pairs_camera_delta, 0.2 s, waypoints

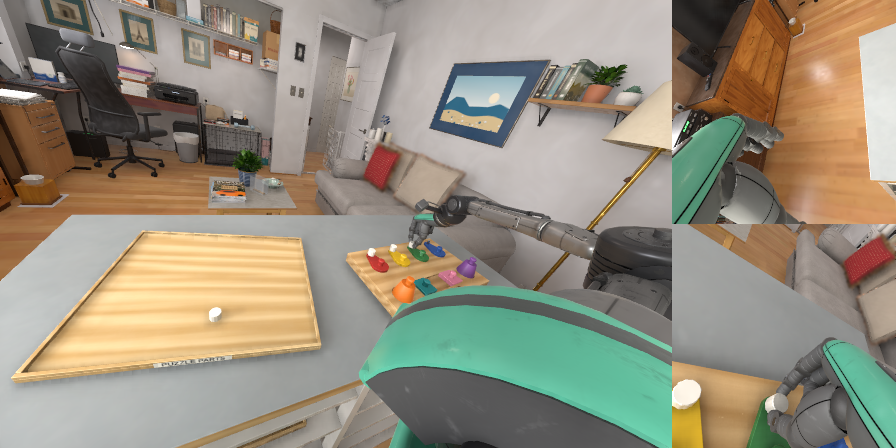R 261 62 757, -21 85 48, -11 -51 85, 5, tips 15 33 124, 15 62 125, 7 44 63, -10 43 56, -22 42 51. L -389 -7 -99, -21 86 47, 79 43 -43, 96, tips 15 12 123, 21 -106 124, 4 -106 125, -13 -107 122, -28 -104 102. Base. Head -55 20. Camera 415, 21 -86 -47

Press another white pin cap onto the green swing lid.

R: position x=-1 y=+1 z=+1 rotation rx=-0.3 ry=-0.1 rz=-0.1 grip=-5 thumb thumb_x=+4 thumb_y=+30 thumb_z=-13 index index_x=+6 index_y=-30 index_z=-14 middle middle_x=+0 middle_y=+0 middle_z=+0 ring ring_x=+0 ring_y=+0 ring_z=+1 little little_x=+0 little_y=+0 little_z=+0 | L: position x=+0 y=-1 z=+1 rotation rx=-0.1 ry=+0.0 rz=+0.0 | base forward=+0 left=+0 turn_left=+0.0
